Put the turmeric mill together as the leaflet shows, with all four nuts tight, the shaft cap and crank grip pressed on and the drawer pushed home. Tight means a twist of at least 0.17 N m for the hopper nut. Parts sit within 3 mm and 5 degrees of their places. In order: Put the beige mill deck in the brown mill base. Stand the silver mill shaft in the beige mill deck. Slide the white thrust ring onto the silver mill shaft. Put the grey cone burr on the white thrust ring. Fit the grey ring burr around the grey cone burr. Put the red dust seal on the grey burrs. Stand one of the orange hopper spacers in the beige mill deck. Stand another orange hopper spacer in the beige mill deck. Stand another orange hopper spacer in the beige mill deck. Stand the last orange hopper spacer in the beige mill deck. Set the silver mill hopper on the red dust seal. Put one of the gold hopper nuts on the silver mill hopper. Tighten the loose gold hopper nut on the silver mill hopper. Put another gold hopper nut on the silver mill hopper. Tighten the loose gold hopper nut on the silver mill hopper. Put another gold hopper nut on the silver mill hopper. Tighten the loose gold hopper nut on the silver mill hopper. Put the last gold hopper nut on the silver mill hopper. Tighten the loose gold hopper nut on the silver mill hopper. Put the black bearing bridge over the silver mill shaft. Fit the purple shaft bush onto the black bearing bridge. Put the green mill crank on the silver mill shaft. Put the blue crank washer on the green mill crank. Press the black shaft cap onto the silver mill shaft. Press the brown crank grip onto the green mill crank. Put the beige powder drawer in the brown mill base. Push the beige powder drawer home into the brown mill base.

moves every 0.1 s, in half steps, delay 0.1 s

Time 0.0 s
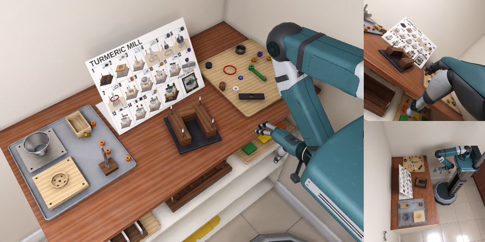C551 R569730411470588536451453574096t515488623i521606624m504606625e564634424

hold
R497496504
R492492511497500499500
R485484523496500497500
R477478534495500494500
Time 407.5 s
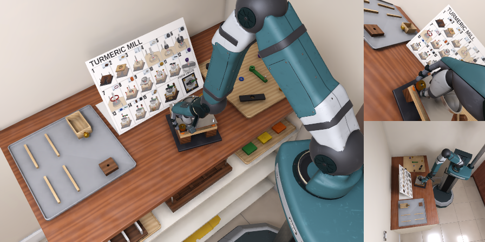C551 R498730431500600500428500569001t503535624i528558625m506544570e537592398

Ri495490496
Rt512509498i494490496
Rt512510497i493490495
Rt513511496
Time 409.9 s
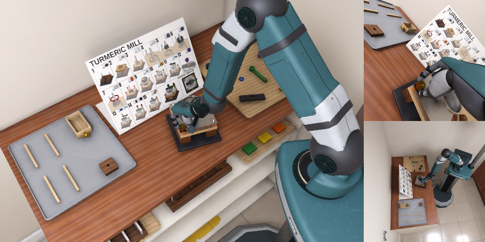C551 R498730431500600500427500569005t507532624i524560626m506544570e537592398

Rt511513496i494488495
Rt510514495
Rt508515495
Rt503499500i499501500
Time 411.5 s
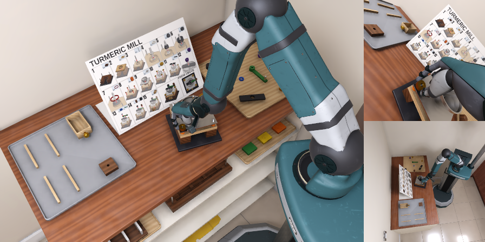C551 R498730431500600500428500569001t503535624i528558626m506544570e537593398

Rt512509498i494490496
Rt513510497i494489495
Rt513511496i493489495
Rt513512496
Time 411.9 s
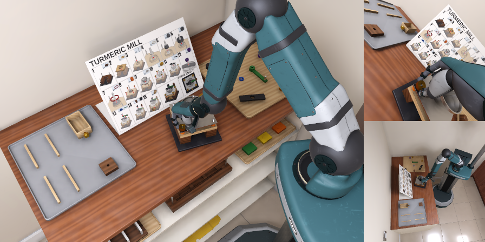C551 R498730431500600500427500569005t506532625i523561626m506544570e537593398

Rt512514495i495487495
Rt511515495
Rt505500500i497500500
Rt503497500i499503500
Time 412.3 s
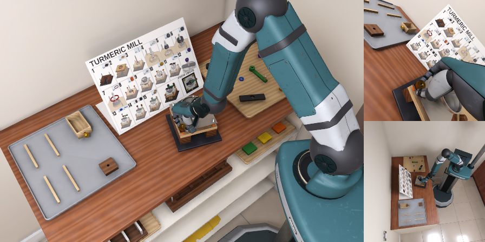C551 R498731431500600500428500569009t514530624i515563626m506544570e537593398

Rt502495500i499504500
Rt499496499i501503499
Rt492499500i507501500
Rt486503500i513497500
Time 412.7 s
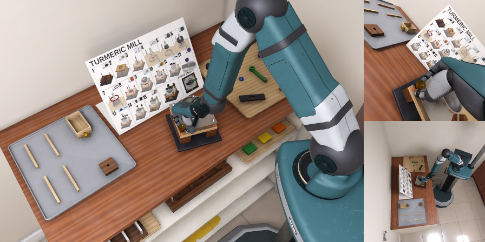C551 R498730431500600500427500569015t515525624i515567625m506544570e537593398

Rt485507500i515493500
Rt491509500i510492500
Rt500511499i501490498
Rt508514499i494487497
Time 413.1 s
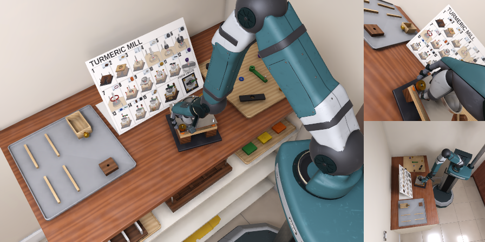C551 R498730431500600500427500569006t500532624i531561626m506544570e537593398

Rt511514498i492486496
Rt512508499i494490497
Ri494490496
Rt512508498
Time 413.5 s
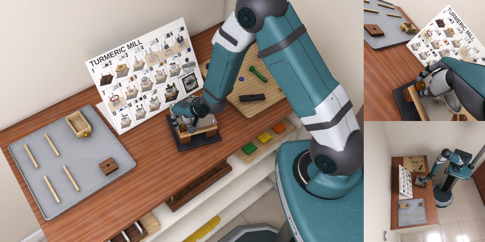C551 R498730431500600500428500569001t503535625i527558626m506544570e537593398

Rt512509497i494490495
Rt513511496i494489495
Rt513512496i494489495
Rt512513495i494488495
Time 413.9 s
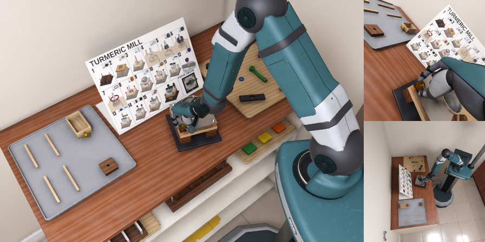C551 R498730431500600500427500569006t508531624i522561626m506544570e537593398

Rt511514495
Rt509515495
Rt503499500i498502500
Rt501496500i499505500
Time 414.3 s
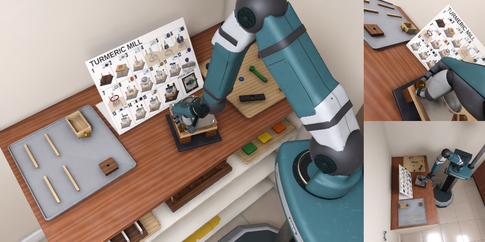C551 R498731431500600500427500569009t516530624i515563625m506544570e537593398

Rt500495500
Rt495497500i505502500
Rt488501500i511499500
Rt484506500i515494500
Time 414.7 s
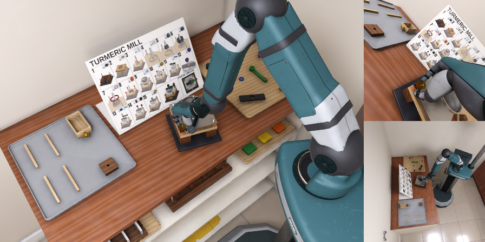C551 R498730431500600500427500569015t514525624i517567626m506544570e537593398

Rt487508500i512492500
Rt496510499i504491499
Rt505512499i496488498
Rt511514498i493486496
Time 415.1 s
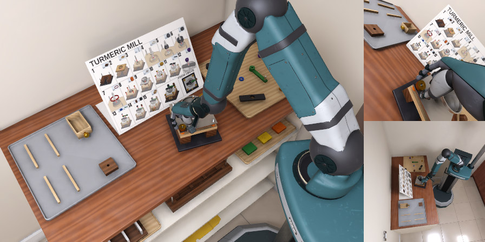C551 R498730431500600500427500569002t501534624i530559625m506544570e537593398

Rt512509499i493489496
Rt512508499i494490496
Rt512508498i494490496
Rt512509497i494490495
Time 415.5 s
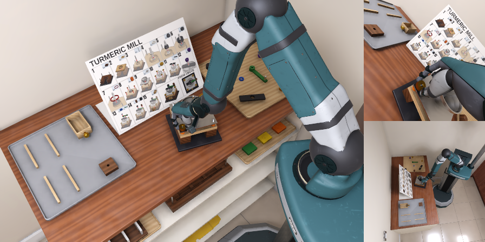C551 R498730431500600500427500569002t504534625i527559626m506544570e537593398

Rt512511496i494489495
Rt512512496i493489495
Rt512513495
Ri496487495
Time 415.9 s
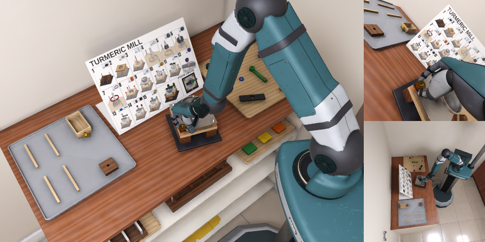C551 R498730431500600500427500569007t510531624i520562626m506544570e537593398

Rt509515495
Rt503499500i497501500
Rt502496500i498504500
Rt501495500i499505500
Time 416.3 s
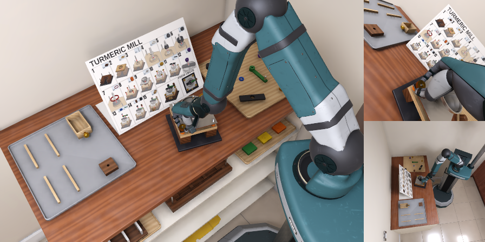C551 R498731431500600500427500569010t516529624i515564626m506544570e537593398

Rt497497500i502503500
Rt491499500i509500500
Rt485504500i513496500
Rt485507500i514493500
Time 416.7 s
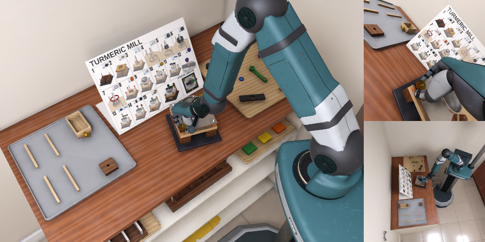C551 R498730431500600500427500569015t511525624i520567626m506544570e537593398

Rt492509499i507492499
Rt502511499i499489498
Rt510514498i494486496
Rt511513498i493486496
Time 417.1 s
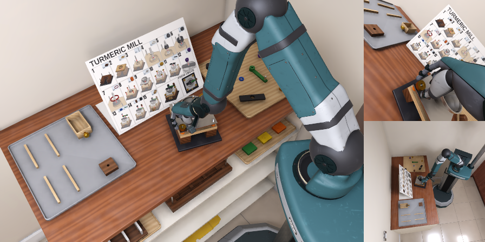C551 R498730431500600500427500569001t502535624i529558625m506544570e537593398

Rt512508499i494490497
Ri494490496
Rt512508498i493490495
Rt513510497
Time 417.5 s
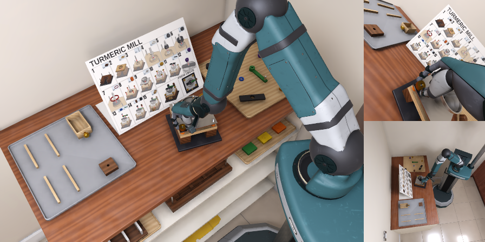C551 R498730431500600500428500569002t504534624i527559626m506544570e537593398

Rt513511496i493489495
Rt513512496i494488495
Rt512513495i495487495
Rt511515495
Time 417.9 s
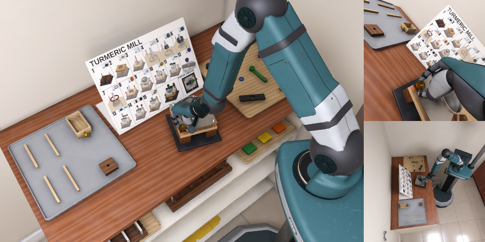C551 R498730431500600500427500569008t510530624i519563626m506544570e537593398

Ri500486496
Rt504498500i499502500
Rt502495500i499505500
Rt500495500i500504500
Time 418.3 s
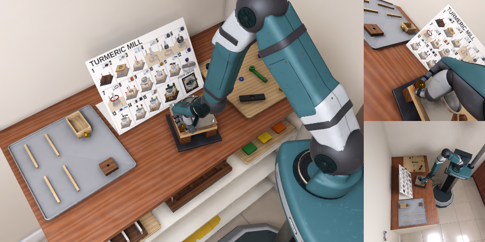C551 R498730431500600500428500569011t516528624i515565626m506544570e537593398

Rt494498500i506502500
Rt487502500i512498500
Rt484507500i514494500
Rt488508500i510492500
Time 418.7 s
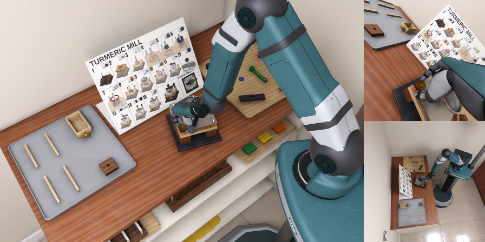C551 R498730431500600500427500569014t508526624i524567626m506544570e537593398

Rt498510500i503490499
Rt507513499i495487497
Rt511514498i492486496
Rt512508499i494490497
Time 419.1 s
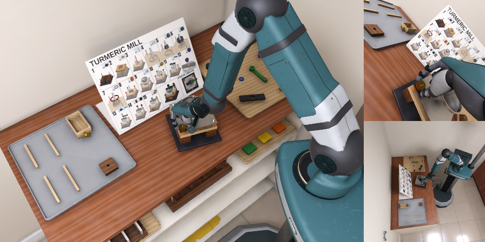C551 R498730431500600500427500569000t502536625i529557625m506544570e537593398

Ri495490496
Rt512508498i495490496
Rt512510497i494490495
Rt512511496i493489495
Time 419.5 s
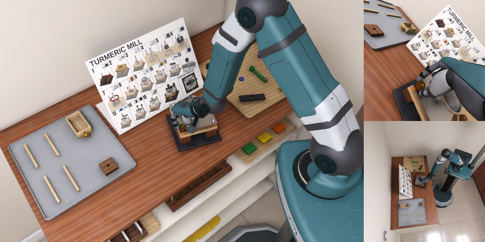C551 R498730431500600500427500569003t505533625i526559626m506544570e537593398

Rt513512496i494489495
Rt512513495i495488495
Rt511514495i497487495
Ri498486495
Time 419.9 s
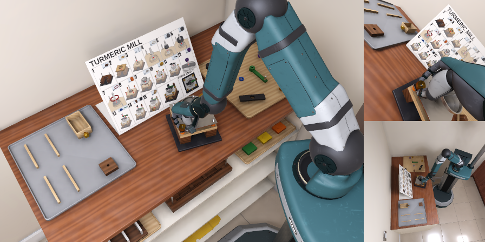C551 R498731431500600500427500569008t512530625i519563626m506544570e537593398

Rt503499500i497501500
Rt502496500i498504500
Rt501495500i499505500
Rt496497500i503503500
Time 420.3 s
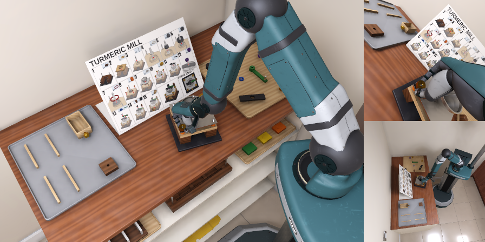C551 R498730431500600500427500569012t516527624i515565626m506544570e537593398

Rt490500500i510500500
Rt485505500i514495500
Rt486508500i513493500
Rt494509499i506491499
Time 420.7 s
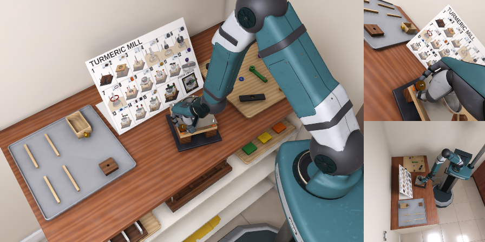C551 R498730431500600500427500569012t505527625i527565626m506544570e537593398

Rt504512499i498489498
Rt510514498i493486496
Rt512509499
Rt512508499i494490496
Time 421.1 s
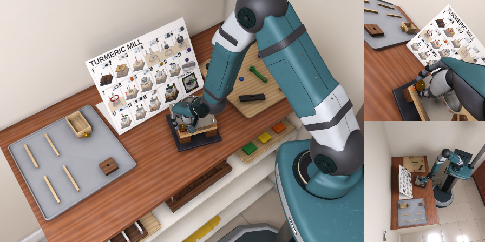C551 R498730431500600500428500569000t502535624i529558626m506544570e537593398

Ri494490496
Rt512509497i493490495
Rt512511496i493489495
Rt512512496i493489495
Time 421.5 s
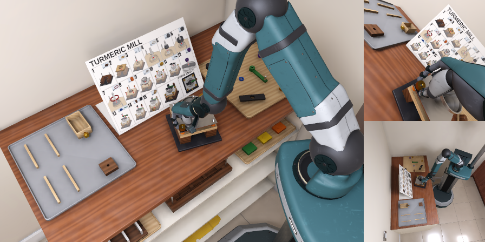C551 R498730431500600500427500569005t506532625i525560626m506544570e537593398

Rt512513495
Ri496487495
Rt509515495
Rt503500500i497500500
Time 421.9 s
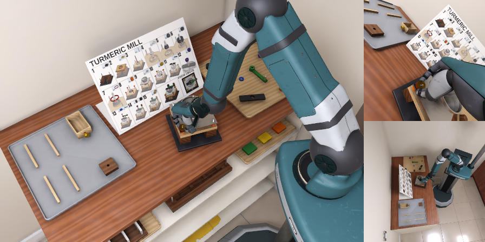C551 R498731431500600500427500569008t514530624i517563626m506544570e537593398

Rt502497500i499503500
Rt501495500i499505500
Rt498496500i501503500
Rt492499500i507501500
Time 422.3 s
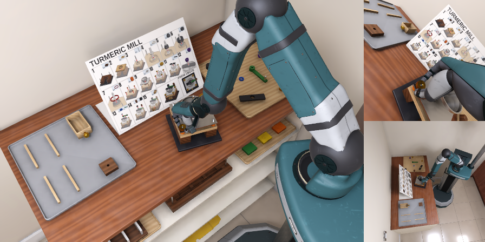C551 R498730431500600500427500569014t517526624i515567626m506544570e537593398

Rt486503500i513497500
Rt485507500i515493500
Rt490508499i509492499
Rt500511499i501490498
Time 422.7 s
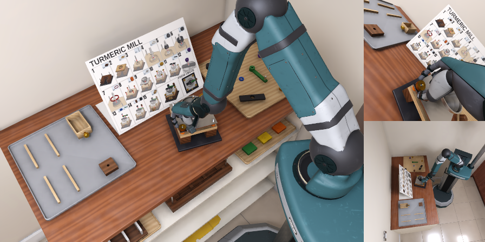C551 R498730431500600500427500569010t502529625i529563626m506544570e537593398

Rt508514499i494487497
Rt511514498i492486496
Rt512508499i494490497
Ri494490496
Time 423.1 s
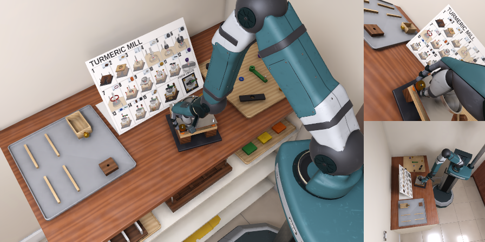C551 R498730431500600500428500569000t503536624i528558626m506544570e538592398

Rt512508498i494490496
Rt512510497i493490495
Rt513511496
Rt513512496i494488495
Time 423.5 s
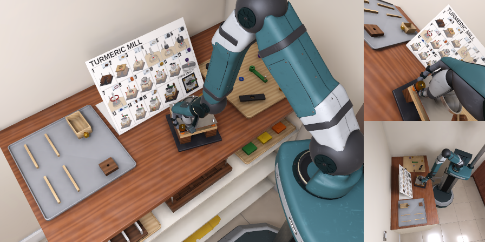C551 R498730431500600500427500569005t506532624i524561626m506544570e537593398

Rt512513495i495487495
Rt511514495
hold
Rt504499500i499502500
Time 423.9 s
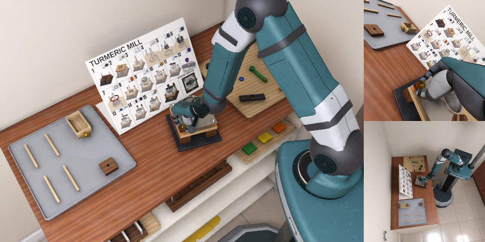C551 R498731431500600500427500569009t514529624i516563626m506544570e537593398

Rt502496500i499505500
Rt500496500
Rt494497500i504502500
Rt488501500i511499500
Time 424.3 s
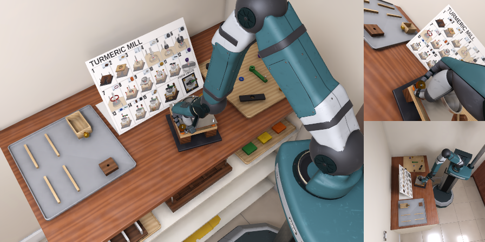C551 R498730431500600500427500569015t517526624i515567626m506544570e537593398

Rt484506500i514494500
Rt488508500i512492500
Rt496510499i504491499
Rt505512499i496488498
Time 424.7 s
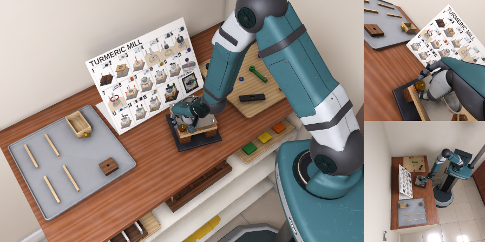C551 R498730431500600500428500569007t500531624i530561626m506544570e537593398

Rt510514498i492486496
Rt512509499i494489496
Rt512508499i495490496
Rt512508498i494490496
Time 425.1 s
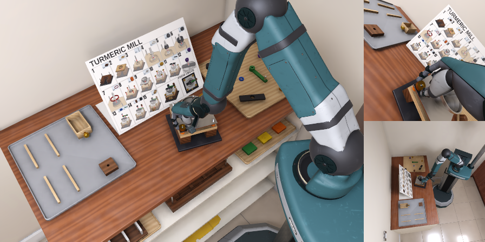C551 R498730431500600500427500569001t503535624i527558626m506544570e537593398

Rt512509497
Rt512510496i493489495
Rt512512496i494488495
Rt512513496i495488495
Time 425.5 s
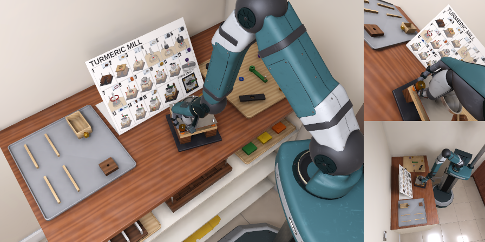C551 R498730431500600500427500569006t508531624i522561626m506544570e537593398

R502500499i496487495
Rt509515495
Rt504499500i498501500
Rt502496500i499503500
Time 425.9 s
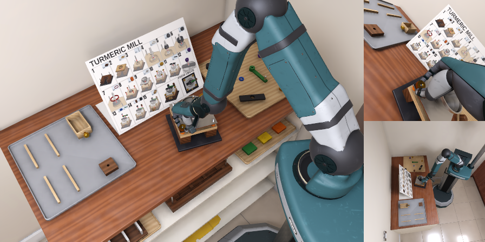C551 R498731431500600500427500569008t516530624i515563626m506544570e537593398

Rt501495500i500504500
Rt497496499i502503499
Rt490499500i508500500
Rt485504500i514496500
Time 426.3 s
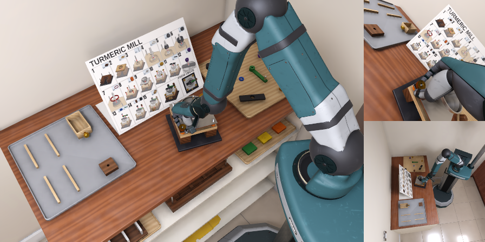C551 R498731431500600500427500569015t516525624i516567625m506544570e537593398

Rt485507500i514493500
Rt492509499i508492499
Rt502511499i499490498
Rt509514499i493487497
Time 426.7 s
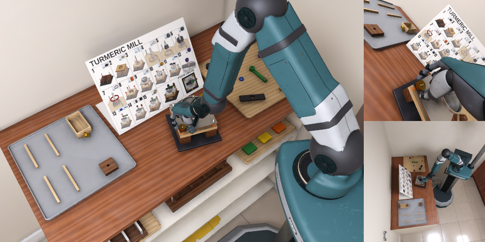C551 R498730431500600500428500569005t500532624i531560625m506544570e537593398

Rt510513498i492486496
Rt512508499i494489497
hold
Rt512509498i494489495
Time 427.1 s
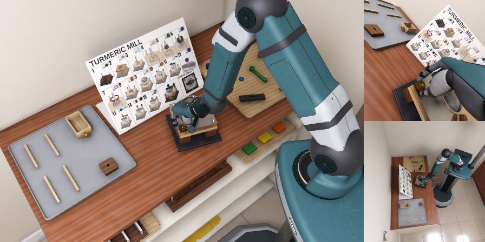C551 R498730431500600500428500569001t504535624i527559626m506544570e537593398

Rt512510497i493489495
Rt513511496i493489494
Rt513512496i494488495
Rt513513495i495487495
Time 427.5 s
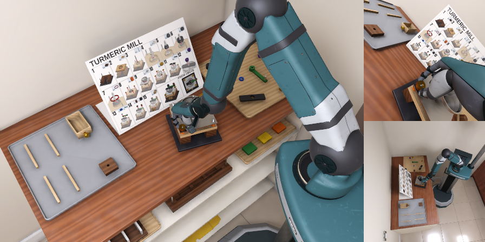C551 R498730431500600500427500569006t508531624i522562626m506544570e537593398

hold
hold
Rt504498500i499502500
Rt502495500i499504500
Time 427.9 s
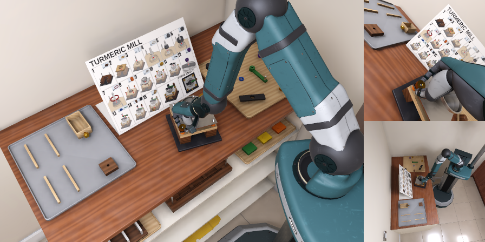C551 R498731431500600500428500569009t516530624i516563626m506544570e537593398

Rt499495500i500504500
Rt493497500i506502500
Rt487502500i512498500
Rt484507500i514494500
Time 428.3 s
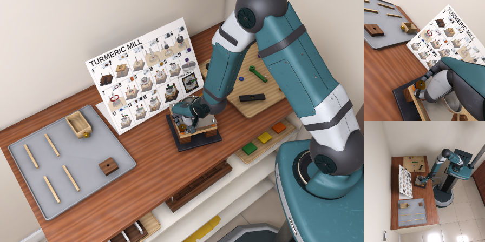C551 R498731431500600500427500569016t513525624i518567626m506544570e537593398

Rt489508500i510492500
Rt498510500i503490499
Rt507513499i496487497
Rt511514498i493486495
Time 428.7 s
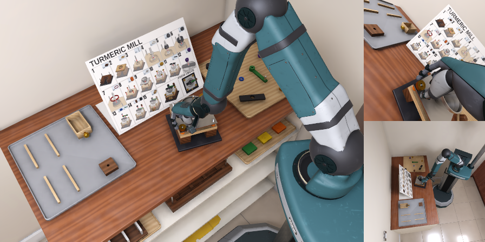C551 R498730431500600500427500569002t501534624i530558626m506544570e537593398

Rt511508499i493490496
Rt511508498
Rt512508498i494490496
Rt512509497i494489495
